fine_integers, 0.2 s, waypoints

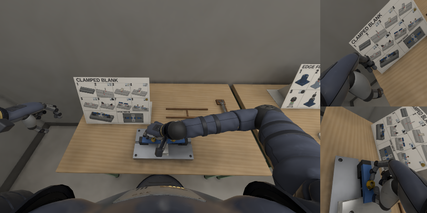R 353 31 85, -1 2 -100, 55 83 2, 0, tips 7 36 107, 27 58 109, 7 44 72, -10 41 63, -22 41 57. L 351 430 272, 0 0 -100, -98 18 0, 49, tips 15 -15 124, 24 -78 125, 6 -79 125, -10 -40 66, -21 -39 60. Base. Camera 124 -1 680, 59 -1 -80, -1 -100 0
35263,3082,8487,-9006,-29941,-318,0,693,3587,10688,2727,5751,10891,655,4408,7181,-1018,4131,6323,-2170,4058,5710,35089,42966,27236,20158,-24085,63,4884,1492,-1455,12440,2350,-7816,12542,642,-7861,12509,-970,-4042,6612,-2138,-3882,5950,0,0,0

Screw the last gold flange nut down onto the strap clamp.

35226,3062,8438,-9004,-29935,-310,0,1282,3935,10526,2330,5354,10634,653,4407,7189,-1022,4129,6297,-2123,4063,5667,35095,42945,27240,20119,-24102,61,4907,1497,-1463,12441,2343,-7814,12533,637,-7841,12504,-974,-4056,6559,-2116,-3863,5968,1,0,-2
